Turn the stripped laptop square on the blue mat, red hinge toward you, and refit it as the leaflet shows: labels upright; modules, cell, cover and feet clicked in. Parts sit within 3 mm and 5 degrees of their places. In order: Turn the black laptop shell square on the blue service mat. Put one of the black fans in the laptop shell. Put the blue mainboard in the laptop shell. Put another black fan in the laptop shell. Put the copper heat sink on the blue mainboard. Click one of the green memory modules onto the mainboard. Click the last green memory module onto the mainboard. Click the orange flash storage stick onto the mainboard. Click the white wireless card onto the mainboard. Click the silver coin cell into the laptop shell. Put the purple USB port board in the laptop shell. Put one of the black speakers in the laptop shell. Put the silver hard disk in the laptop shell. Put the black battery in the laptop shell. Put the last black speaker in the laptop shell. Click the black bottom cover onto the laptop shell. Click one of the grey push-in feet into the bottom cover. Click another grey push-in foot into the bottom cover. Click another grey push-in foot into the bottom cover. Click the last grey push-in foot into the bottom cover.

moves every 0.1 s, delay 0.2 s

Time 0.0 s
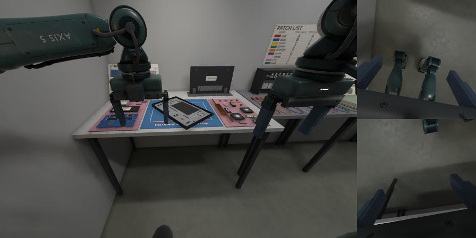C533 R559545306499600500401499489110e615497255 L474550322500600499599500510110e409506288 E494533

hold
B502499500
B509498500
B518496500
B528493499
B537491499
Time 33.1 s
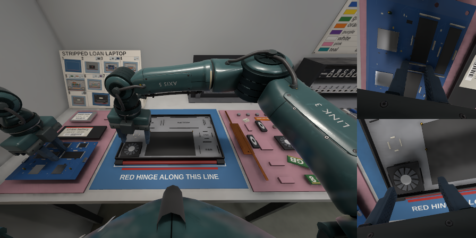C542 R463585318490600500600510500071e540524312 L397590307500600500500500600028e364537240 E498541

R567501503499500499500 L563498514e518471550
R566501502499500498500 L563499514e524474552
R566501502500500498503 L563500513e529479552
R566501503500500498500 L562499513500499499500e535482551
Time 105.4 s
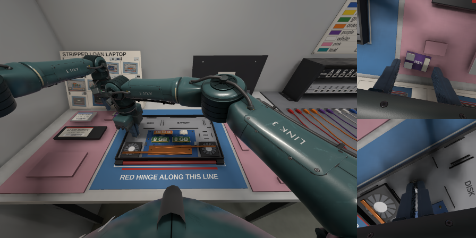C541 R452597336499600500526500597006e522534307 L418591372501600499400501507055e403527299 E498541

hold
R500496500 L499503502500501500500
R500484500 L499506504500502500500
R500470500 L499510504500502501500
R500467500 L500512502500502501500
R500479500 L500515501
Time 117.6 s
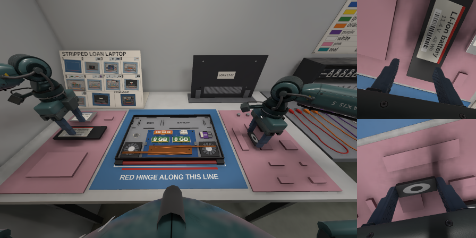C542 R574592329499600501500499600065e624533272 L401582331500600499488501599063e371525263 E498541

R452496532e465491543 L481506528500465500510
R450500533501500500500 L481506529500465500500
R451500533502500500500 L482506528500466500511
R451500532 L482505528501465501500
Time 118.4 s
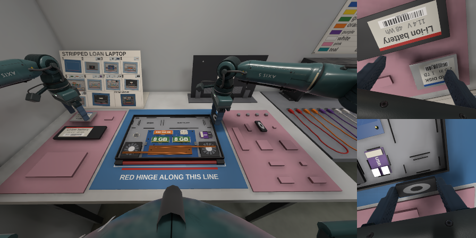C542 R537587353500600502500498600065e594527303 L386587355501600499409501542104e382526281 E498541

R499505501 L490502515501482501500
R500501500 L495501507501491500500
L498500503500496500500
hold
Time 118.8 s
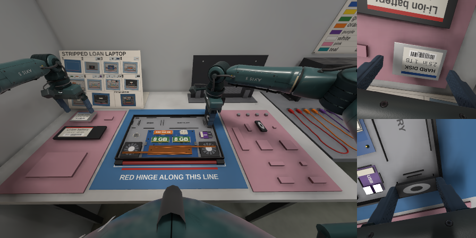C542 R533592356499600504500496600065e591530305 L380589364501600499400501503108e391529290 E498541

hold
hold
R501501500
R501503500
R500506500
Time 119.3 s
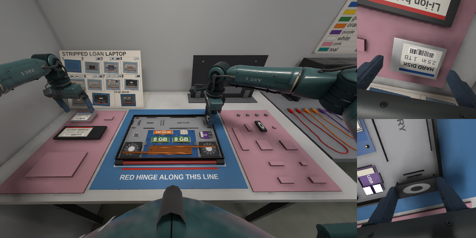C542 R533592356499600504500496600065e591530306 L379589364501600499400501500108e392530292 E498541

R500508500
R500508500
R500506500
R500503500
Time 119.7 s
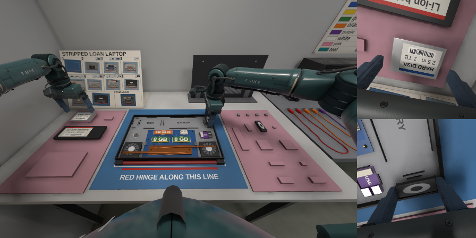C542 R533594356499600503500497600065e591531306 L379589364501600499400501500108e392530292 E498541

hold
hold
R500501500500500500510
R500501499500500500504
hold
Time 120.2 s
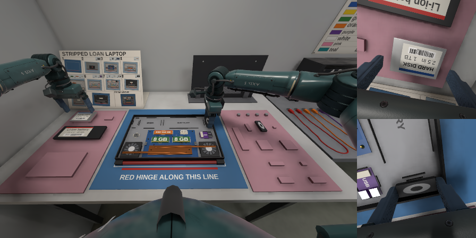C542 R533596356499600504500496600065e591532306 L379589364501600499400501500108e392530292 E498541

hold
hold
hold
hold
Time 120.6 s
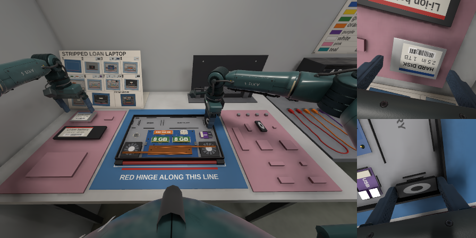C542 R533596356499600504500496600069e591532306 L379589364501600499400501500108e392530291 E498541

hold
R500488500 L500509500501500501500
R500476500 L500518500
R500472500e499484498 L499520500
R500477500 L500515500
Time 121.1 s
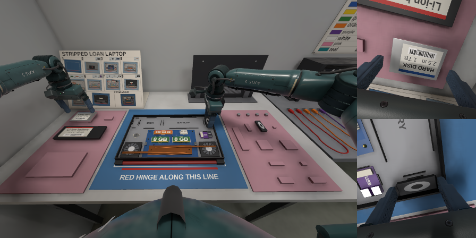C542 R533593356499600504500496600069e591531306 L379591364500600499400500500108e391530291 E498541

R500487500 L501509500
R500495500 L500504500
hold
hold
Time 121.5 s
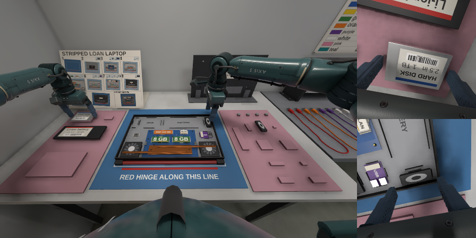C542 R533585356499600504500496600069e591526305 L379597364500600499400500500108e391533291 E498541

hold
L500500500500500500460
L500500500500500500460
L500500500500500500460
L500500500500500500490
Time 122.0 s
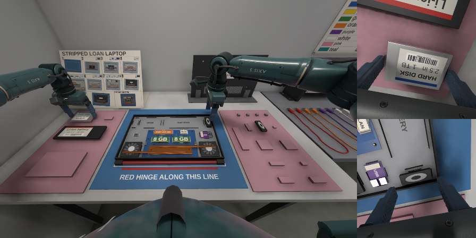C542 R533585356499600504500496600069e591526305 L379597364500600500400500500100e391533291 E498541

L500500500500500500490
L500500500500500500490
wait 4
R512499493 L503486500
R526498486 L510474499e499483497
R540496479499500500500 L531475496e496479493
R547495474 L551487493
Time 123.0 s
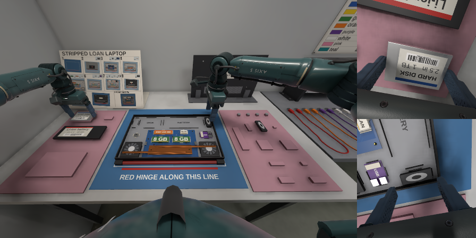C542 R535585355499600503499497600069e593526304 L380595364500600499400500500099e391532291 E498541

R552495471498500500500 L561496492
R553495470 L563498492
R552494470 L565500492
R549495472498500500500 L564500492
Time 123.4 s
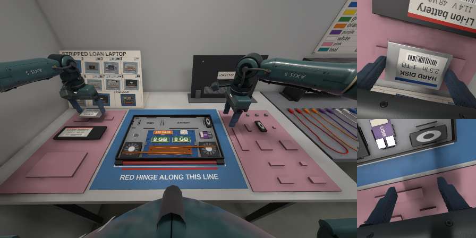C542 R554583344499600503499497600069e609526291 L398589362499600500400499500099e390525289 E498541

R539496479 L564499493e518491512
R526498486 L563499493e522491514
R514499492 L564500492e525492515
R506499497 L564500492e528494516
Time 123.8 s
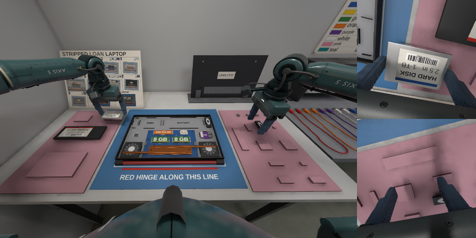C542 R574581333499600501499499600069e623530275 L425588359499600500400499500099e395522292 E498541

L563499492500500499500e531494516
L560502493
L541509495
L520516497
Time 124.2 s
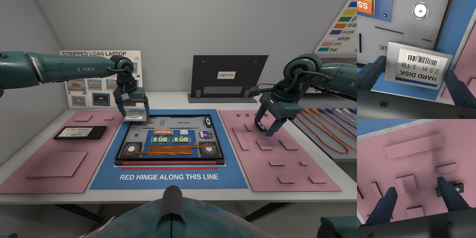C542 R578580331499600501499499600069e625530271 L456588355500600500400500500099e410518300 E498541

R499500500 L506513499
hold
L500501500
hold
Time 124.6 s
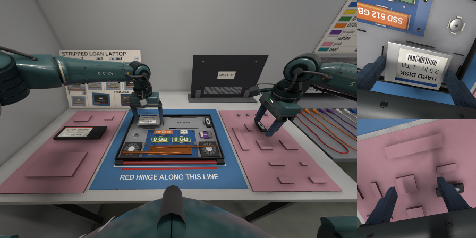C542 R578580331499600501500499600069e625530271 L464593354500600500400500500099e414520302 E498541

hold
hold
L500501501
L499503501
L500506501
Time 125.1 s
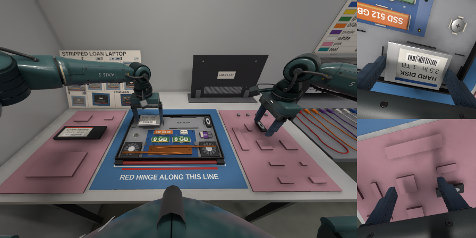C542 R578580331499600501499499600069e624530271 L464593354500600500400500500099e414521302 E498541

L500508500
L500507500
L500505500
hold
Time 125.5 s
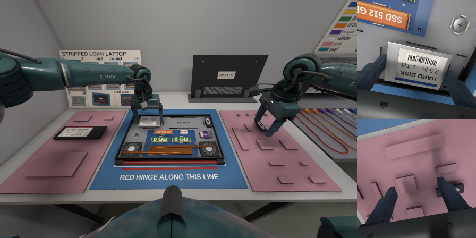C542 R578580331499600501499499600069e624530271 L464596355500600500400500500099e414522303 E498541

L500501500
hold
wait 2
L500499500499500500510
L500499500499500500505
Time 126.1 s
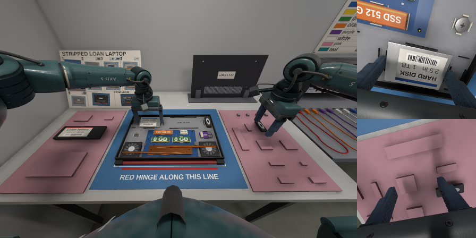C542 R578580331499600501499499600069e624530271 L464597355500600500400500500099e414523303 E498541

hold
hold
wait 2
L499486500
L495473499500503500496
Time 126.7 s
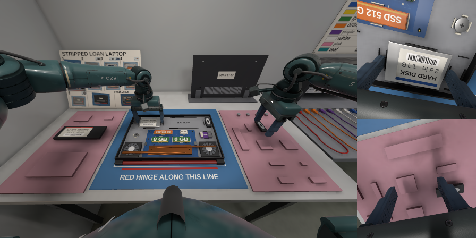C542 R578580331499600501499499600069e624530271 L464597355500600499400500500104e414523303 E498541

L480471495501512500500
L465480491500522500497
L453490489500529500500
L448498488500533500496
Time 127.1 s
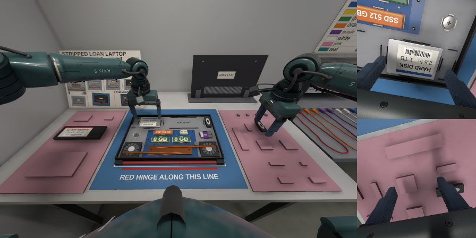C542 R578581331499600501499499600069e624530271 L460589354500600499400500507100e410519301 E498541

L447502487500534500500
L447502487499534500497e466505474
L447502487499533500500e469506473
L447502487500533500496e471507472
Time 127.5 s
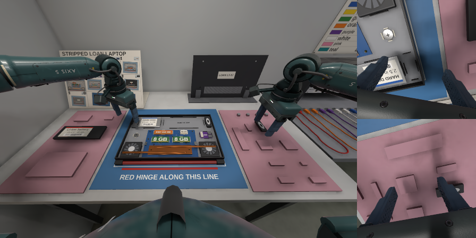C542 R578580331499600501499499600069e625530271 L439586349500600500414500551093e394520291 E498541

L447502487500534500500
L447502488500534501496
L448502488500534501500
L450502488500532500500
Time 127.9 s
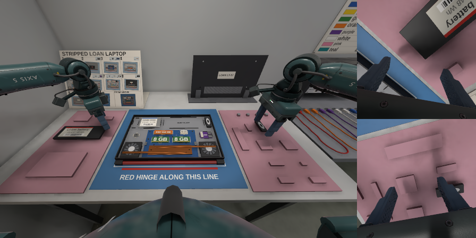C542 R578581331499600501499499600069e625530271 L417587343501600499449501586086e381523278 E498541

L461501490500525500500
L473501494500518501500
L486501497500510501500
L495501499
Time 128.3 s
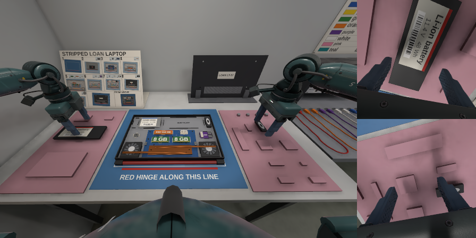C542 R578580331499600501499499600069e625530271 L397588338501600499491501600082e373528268 E498541

L499500500
hold
hold
L500509500
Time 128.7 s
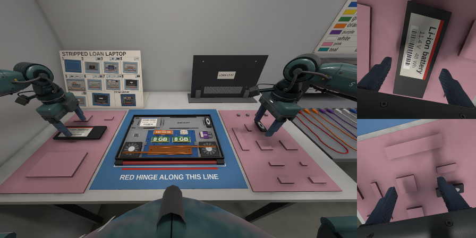C542 R578581331499600501499499600069e624530271 L393588337500600499500501600082e372528266 E498541

L500518501
L500520501
L500514500
L500508500
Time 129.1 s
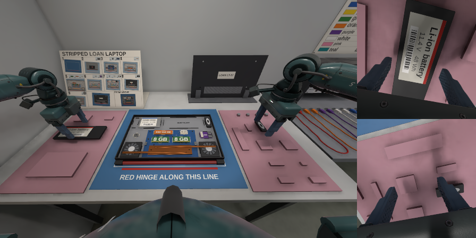C542 R578581331499600501499499600069e625530271 L393593337500600499500501600082e372529266 E498541

L500504500
hold
hold
hold
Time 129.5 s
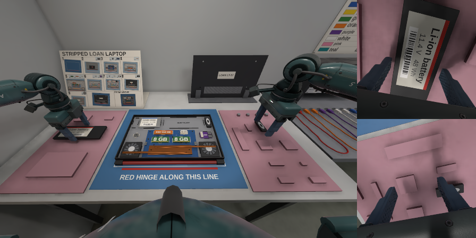C542 R578581331499600501499499600069e624530271 L393596338500600499500501600082e372531267 E498541

L500500500500500500460
L500500500500500500460
L500500500500500500460
L500500500500500500460
L500500500500500500490
L500500500500500500490
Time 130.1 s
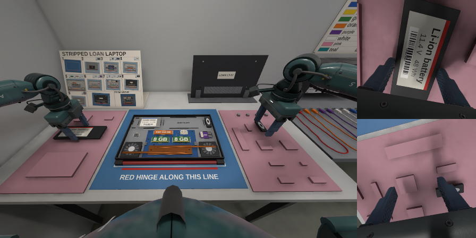C542 R578581331499600501499499600069e624530271 L393596337500600499500501600071e372531267 E498541

L500500500500500500490
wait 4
L503486500e501493500
L510474501e503488502
L530475505e508487511
L550486508501500500500e513490520
L561494510e518490526
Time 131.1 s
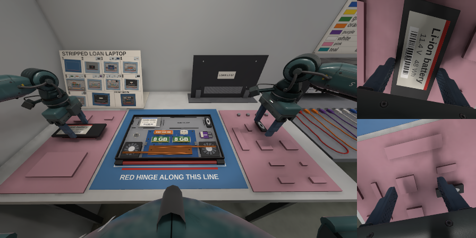C542 R578580331499600501499499600069e625530271 L395591338500600499500501600071e373528267 E498541

L564497509501500500500e522490529
L564499509501500499500
L564499509502500499500
L564499509
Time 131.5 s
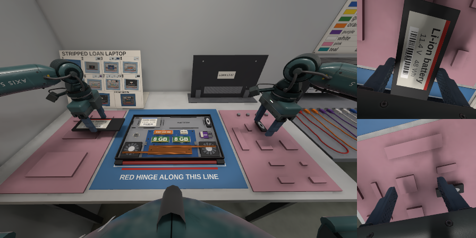C542 R578580331499600501499499600069e624530271 L418587341500600501500499600071e380524277 E498541

L563498509
L563498510502500500500e541493530
L563499509e544492527
L563498509
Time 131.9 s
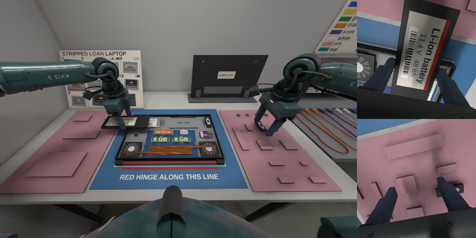C542 R578580331499600501499499600069e624530271 L445587345500600502499498600071e394522291 E498541

L564499509502501500500
L563499510
L563498510502500499500
L563499509
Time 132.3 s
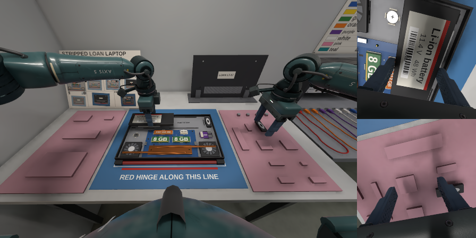C542 R578580331499600501499499600069e624530271 L472587350500600504500496600071e414520302 E498541

L559500508502500500500
L540508506
L520515504
L506513503
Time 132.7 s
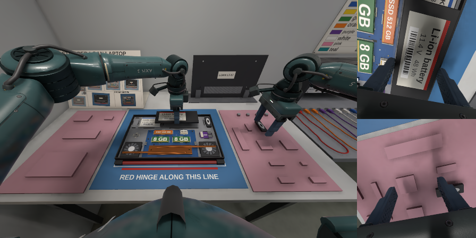C542 R578580331499600501499499600069e624530271 L499587353500600506500494600071e438522308 E498541

L501505501
hold
hold
hold
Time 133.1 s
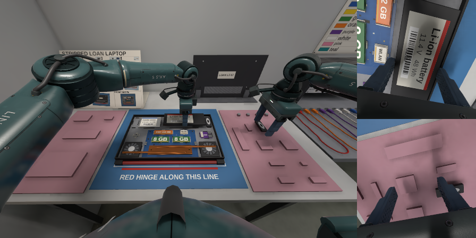C542 R578580331499600501499499600069e624530271 L505591354500600507500493600071e444526309 E498541

hold
L499501501
L499502502
L500506501
L500508500
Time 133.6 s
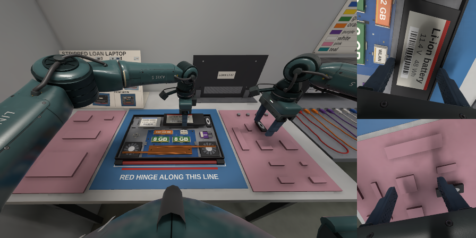C542 R578580331499600501499499600069e624530271 L504592355500600507500493600071e444526309 E498541

L500508500
L500505500
hold
L500500500
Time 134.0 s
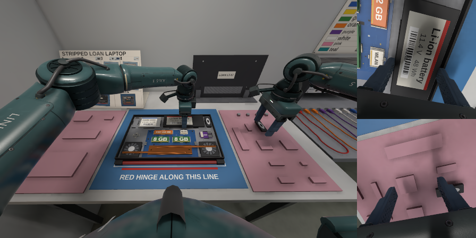C542 R578580331499600501499499600069e624530271 L504595355500600507500493600071e444528309 E498541

L500500500
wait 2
L500500500500500500510
L500500499500500500504
hold
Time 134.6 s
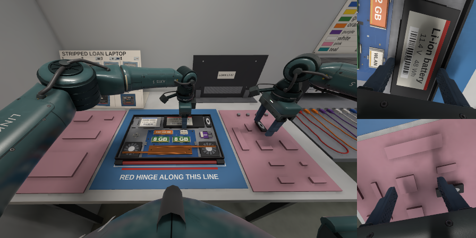C542 R578580331499600501499499600069e624530271 L504596355500600507500493600071e444528309 E498541

hold
hold
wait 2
R511503495500502500500 L498485500
R523506490500503500503 L492472498e492481497
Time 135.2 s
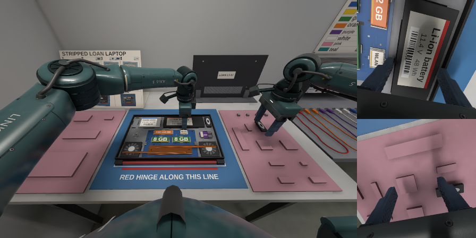C542 R578580331499600501499499600069e624530271 L504596355500600507500493600075e444528309 E498541

R536508484500505500500 L474471493
R543510480500506500500 L454482488499500500500
R546511479499506500500 L440490486
R544511480499506500503 L436495484498500500500
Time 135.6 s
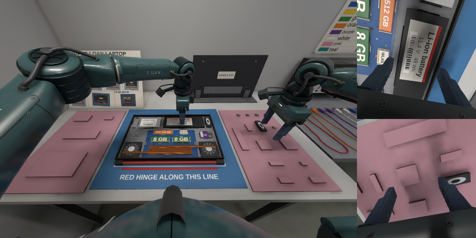C542 R589583326499600501505499600072e630535260 L496586353500600507500493600075e432520307 E498541

R534508485500505500500 L436498483
R522506489500503500500 L436498483498500500500
R512503495500502499500 L435498483497500500500e448497471
R505501498 L435498484e452501469
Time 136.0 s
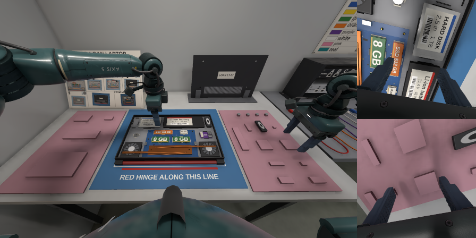C542 R605587319499600501512500599075e632538249 L473584347500600506500494600075e413519301 E498541

L434498484498500501500e453504465
L435498483498500501500e458507464
L436498483e462506461
L436498484498500500500
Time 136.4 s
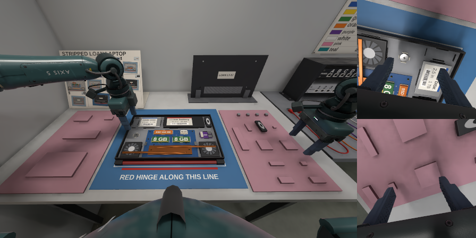C542 R608588318499600501514499599075e633539246 L446583340501600503500497600075e391519288 E498541

L436497484498500500500
L439498485498500500500
L452498488
L467499492499500501500
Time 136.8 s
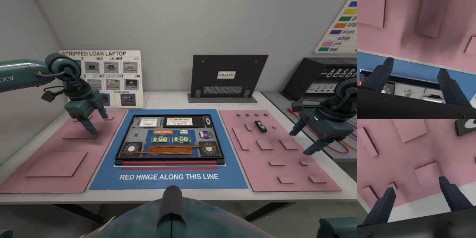C542 R608588318499600501514500599075e633539246 L419582333501600501500499600075e376523271 E498541

L482499496
L493500499
hold
L500500500
